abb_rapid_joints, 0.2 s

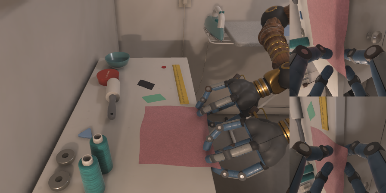R joints 44 65 -110 119 1 -81 -47, 736 -92 5, 85 -1 -53, -37 71 -60, 36, tips 0 -27 179, 29 0 179, 0 28 179, -27 0 179. L joints -87 52 104 120 -13 -52 -1, 739 100 7, 85 -1 -53, -38 -71 -60, 35, tips 0 27 179, 28 0 179, 0 -27 179, -29 0 179. Torso joints 287. Camera 888 519 504, 7 -81 -58, -100 -6 -3
T_ROB_R: MoveAbsJ [43.7,64.8,-109.6,119.4,0.5,-81.4,-47.0], vmax, fine, tool0;
T_ROB_R: g_MoveTo 35.6;
T_ROB_R: Set_thumb [0.0,-26.7,178.8];
T_ROB_R: Set_index [28.6,-0.1,179.2];
T_ROB_R: Set_middle [-0.4,28.5,179.2];
T_ROB_R: Set_ring [-27.5,0.0,179.0];
T_ROB_L: MoveAbsJ [-86.9,52.3,103.5,120.0,-12.6,-52.3,-1.0], vmax, fine, tool0;
T_ROB_L: g_MoveTo 35.1;
T_ROB_L: Set_thumb [0.0,27.3,179.0];
T_ROB_L: Set_index [28.2,0.0,178.9];
T_ROB_L: Set_middle [0.0,-27.4,178.8];
T_ROB_L: Set_ring [-28.9,-0.1,179.0];
Set_torso [287.3];

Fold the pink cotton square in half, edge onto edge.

T_ROB_R: MoveAbsJ [43.7,64.9,-109.4,119.8,0.7,-81.7,-47.0], vmax, fine, tool0;
T_ROB_R: g_MoveTo 23.7;
T_ROB_R: Set_thumb [0.0,-20.6,178.7];
T_ROB_R: Set_index [21.8,-0.1,179.0];
T_ROB_R: Set_middle [-0.4,22.2,179.0];
T_ROB_R: Set_ring [-21.6,0.0,178.8];
T_ROB_L: MoveAbsJ [-87.1,52.4,103.6,120.4,-12.7,-52.6,-1.0], vmax, fine, tool0;
T_ROB_L: g_MoveTo 23.5;
T_ROB_L: Set_thumb [0.0,21.4,179.0];
T_ROB_L: Set_index [22.1,0.0,178.8];
T_ROB_L: Set_middle [0.0,-22.0,178.7];
T_ROB_L: Set_ring [-19.9,-0.1,179.0];
